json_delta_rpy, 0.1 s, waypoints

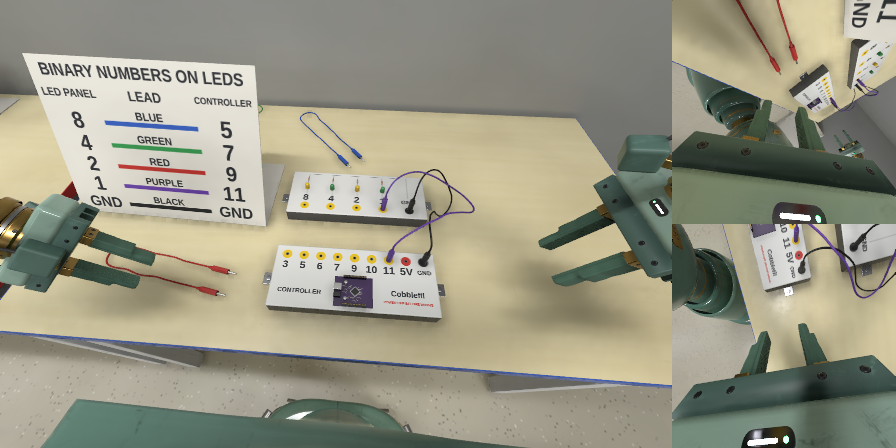R 367 -262 183, 0 35 -94, 100 0 0, 40. L 330 310 127, 3 -67 -74, 62 -57 54, 34. Base. Head 5 56. Camera 193 6 486, 56 5 -83, 9 -100 0

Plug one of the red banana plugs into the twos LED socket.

{"right": {"position": {"x": 0.6, "y": 0.0, "z": -0.2}}, "left": {"position": {"x": 21.7, "y": -18.2, "z": -10.0}, "rotation": {"roll": -0.5, "pitch": 13.1, "yaw": 9.9}}, "base": {"forward": 0.3, "left": -0.4, "turn_left": 0.0}, "head": {"pan": 0.4, "tilt": 0.0}}
